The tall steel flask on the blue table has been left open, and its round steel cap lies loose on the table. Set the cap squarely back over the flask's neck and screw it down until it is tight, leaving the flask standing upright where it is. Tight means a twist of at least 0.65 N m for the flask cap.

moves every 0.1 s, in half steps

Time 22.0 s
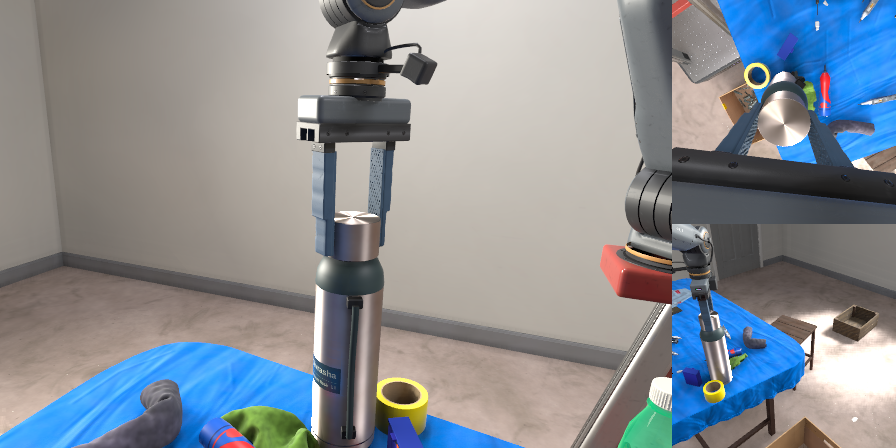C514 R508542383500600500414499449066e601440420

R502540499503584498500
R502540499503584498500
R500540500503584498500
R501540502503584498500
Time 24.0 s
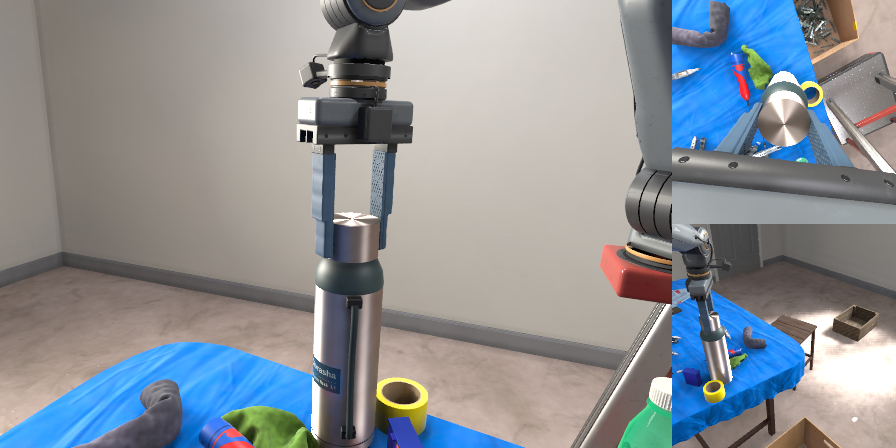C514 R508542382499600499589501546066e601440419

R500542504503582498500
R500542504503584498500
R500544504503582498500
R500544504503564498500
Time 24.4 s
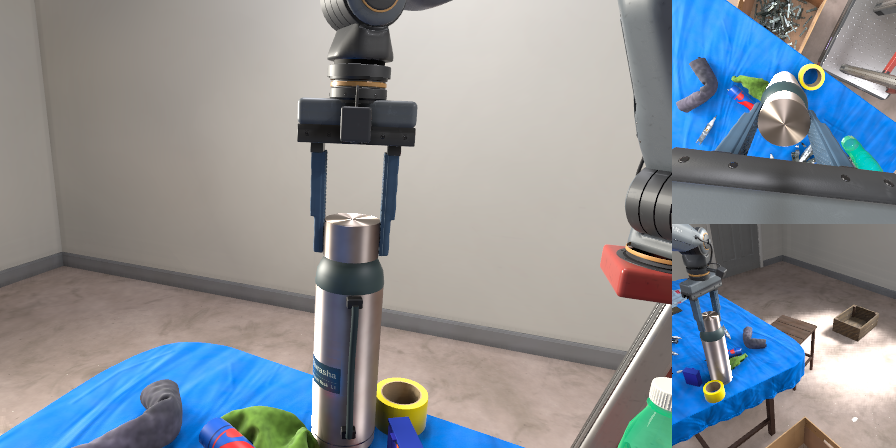C514 R508542382499600499599501488066e601440419

R502544503503544498500
R502544503503536498500
R500546504503536498500
R500546504503536498500
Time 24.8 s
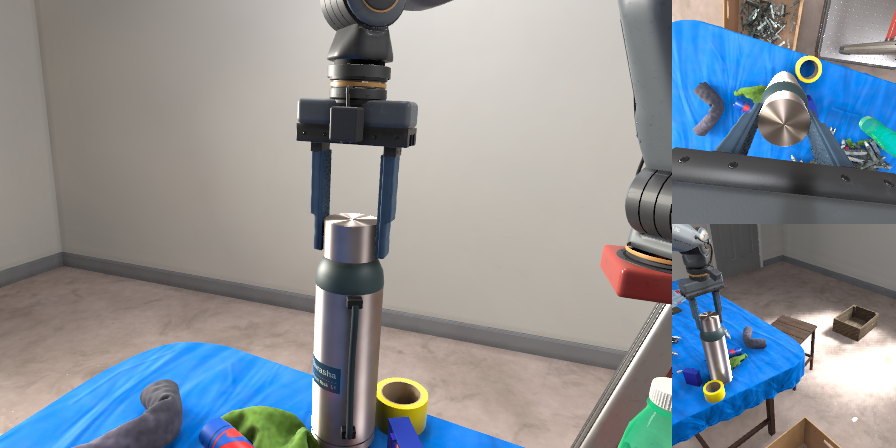C514 R508542382499600499593501462066e601440419

R502546503503536498500
R502546503503530498500
R502546503503522498500
R497502499500496500500
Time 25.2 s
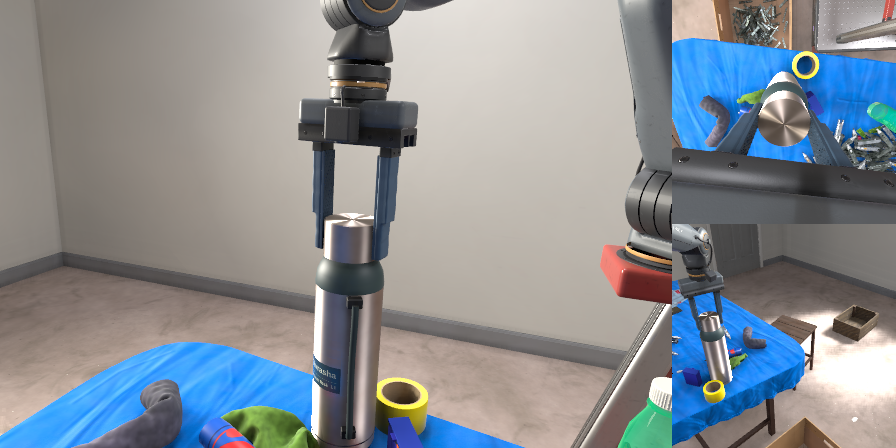C514 R508543382499600500586501449066e601440419

hold
hold
hold
hold
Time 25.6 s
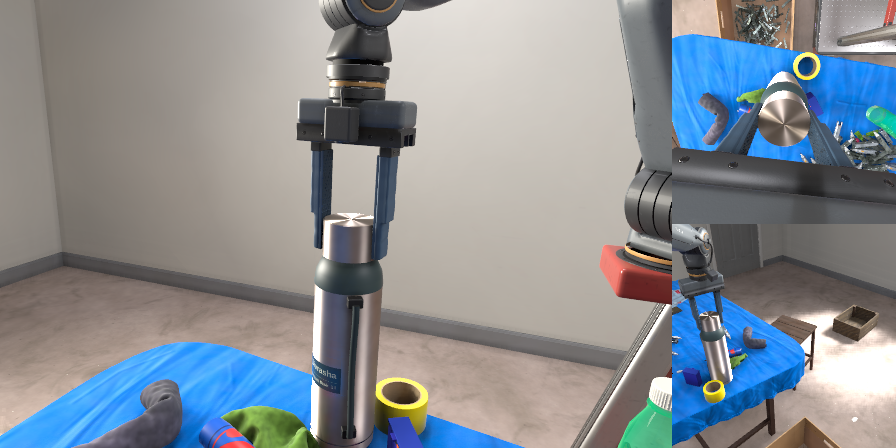C514 R507542382499600500588501453066e601440419

R500500500
hold
hold
hold
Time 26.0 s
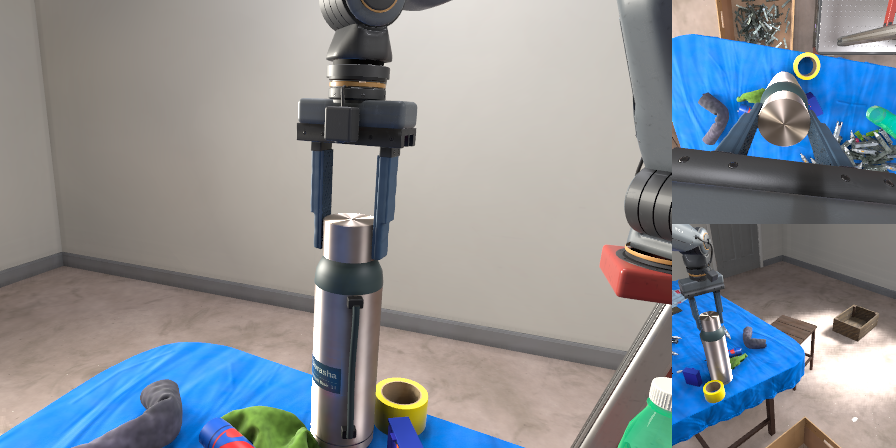C514 R507542382499600500588501453066e601439420

R500500500500500500534
hold
hold
hold
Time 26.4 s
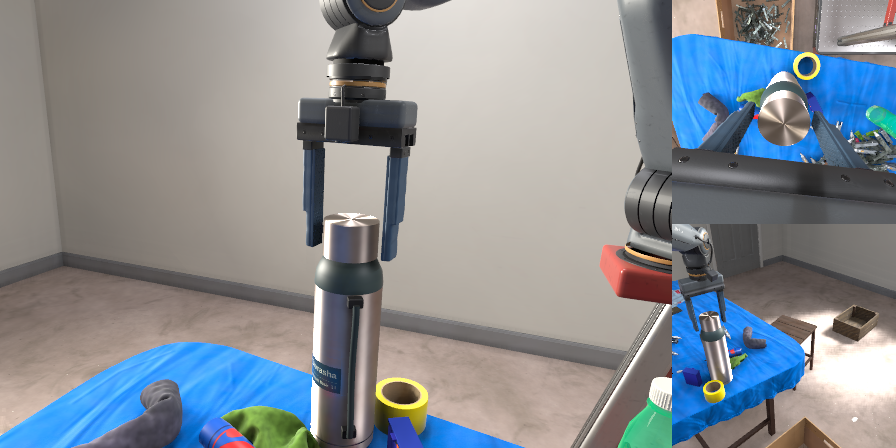C514 R507542382499600500588501453099e601439420

hold
R500500500
R500496500
R500476500
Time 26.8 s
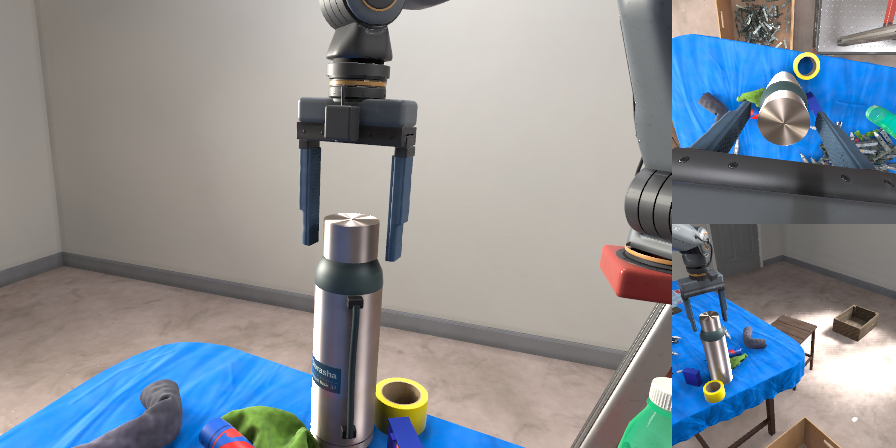C514 R508542382499600500588501453100e601439419

R500454500
R503430501499500506500
R507420503496500512500
R516428507490500525500
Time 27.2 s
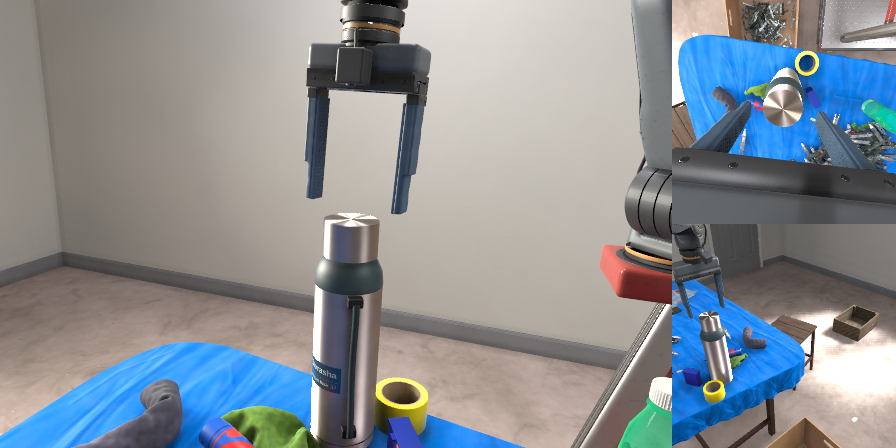C514 R508526383492600497588506453100e608436422

R521446508486500535500
R527450509484500538500
R524456508486500537500
R522458510487500536500
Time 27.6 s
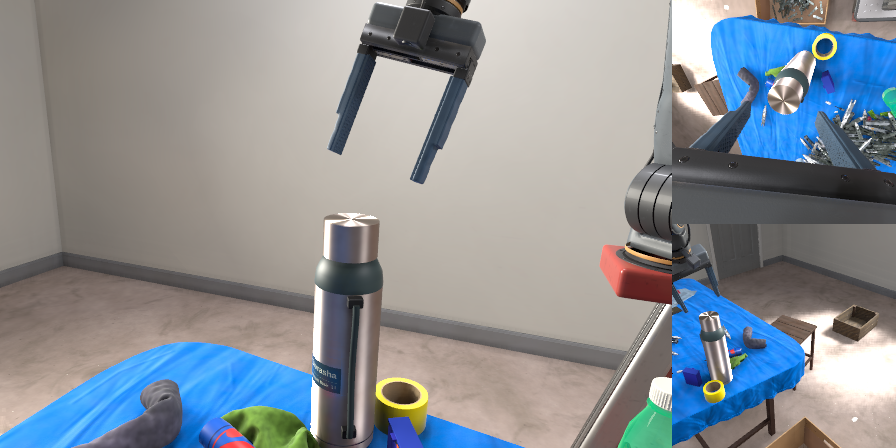C514 R514517385467593487584523451100e633430432

R519466507489500531500
R516474507490500522500
R510480505493500516500
R506490501
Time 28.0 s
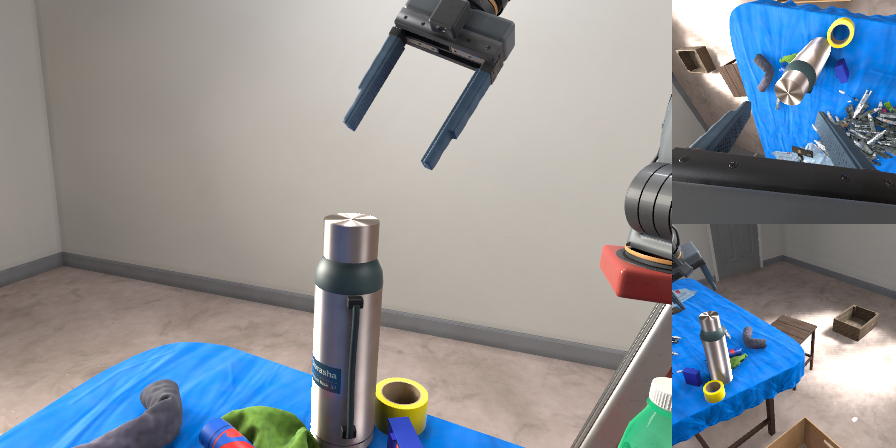C514 R517510386450584480579535449100e648429438

R503498501499500503500
hold
hold
hold
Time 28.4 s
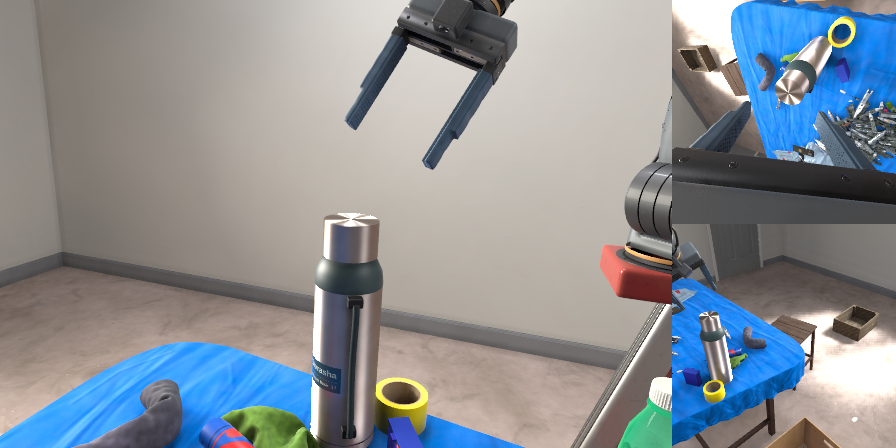C514 R517510386449584480578535449100e649429438

hold
hold
hold
hold
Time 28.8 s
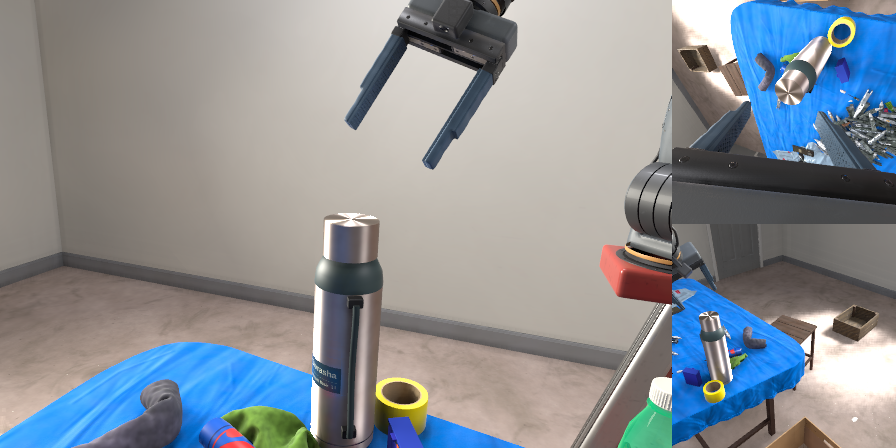C514 R517510386449584480578535449100e649429438

hold
hold
hold
hold
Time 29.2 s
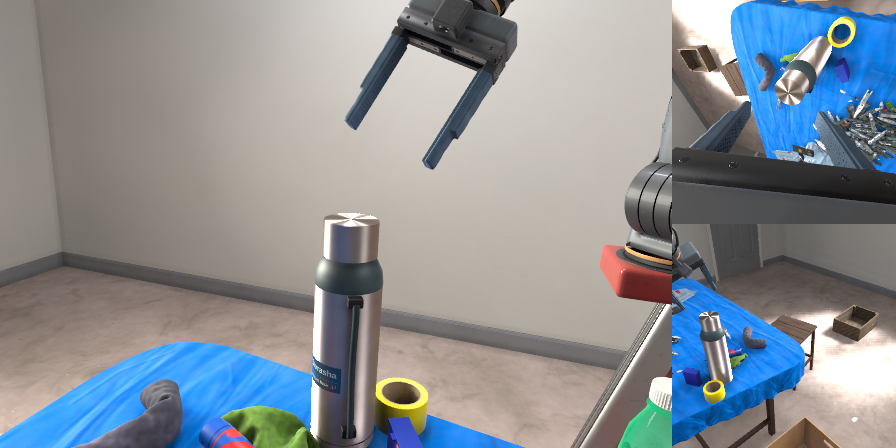C514 R517510386449584480578535449100e649429438

done
